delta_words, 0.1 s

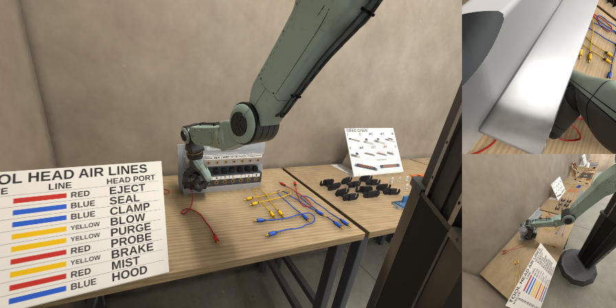R -152 448 806, -51 86 -3, 84 50 21, 0, tips 22 43 128, 24 68 131, 8 54 76, -14 52 68. Base. Camera 491, 2 32 95, 100 -6 0

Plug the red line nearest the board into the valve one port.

R left 3 up 1 away 5 tipaway 0t504519490i505480487m500500500r500500500 B500500500
